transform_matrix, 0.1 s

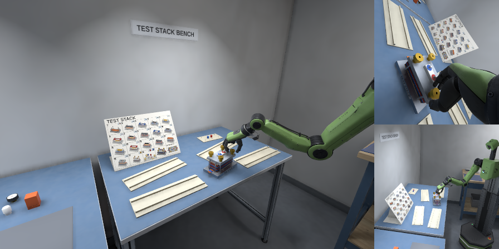R 585 -283 113, 0 -27 -96, 100 0 0, 35, tips 15 22 124, 24 71 126, 6 72 125, -10 40 66. Base. Camera 539 613 559, 32 -89 -32, -94 -34 1
matrix: -0.004 1.000 0.002 0.585 0.964 0.004 -0.267 -0.283 -0.267 0.001 -0.964 0.113; gripper: 0.035; thumb: 0.015 0.022 0.124; index: 0.024 0.071 0.126; middle: 0.006 0.072 0.125; ring: -0.010 0.040 0.066
base: 0.000 0.000 0.000

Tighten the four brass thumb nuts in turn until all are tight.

matrix: -0.004 1.000 -0.001 0.585 0.964 0.003 -0.265 -0.283 -0.265 -0.002 -0.964 0.111; index: 0.024 0.072 0.126; middle: 0.007 0.073 0.125; ring: -0.010 0.040 0.065
